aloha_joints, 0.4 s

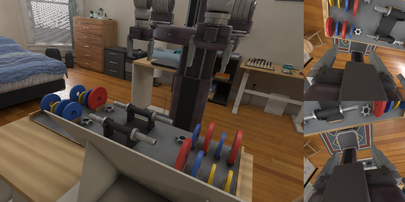R joints -5 3 45 118 0 14 5, 302 -160 284, 0 -1 -100, 0 -100 1, 94. L joints -4 25 20 101 0 34 4, 439 167 327, 0 -1 -100, 0 -100 1, 94. Torso joints 880. Base. Camera 1030 266 455, -82 -38 -43, -46 88 9
[-0.073, 0.443, 0.342, 1.759, 0.001, 0.599, 0.073, 1.00, -0.092, 0.057, 0.789, 2.057, -0.001, 0.239, 0.092, 1.00, 0.880, 0.000, 0.000, 0.000]

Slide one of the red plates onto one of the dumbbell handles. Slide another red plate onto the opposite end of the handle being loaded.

[-0.061, 0.421, 0.349, 1.784, 0.006, 0.584, 0.056, 1.00, -0.114, 0.039, 0.792, 2.077, -0.017, 0.231, 0.130, 1.00, 0.880, 0.046, -0.049, -0.014]
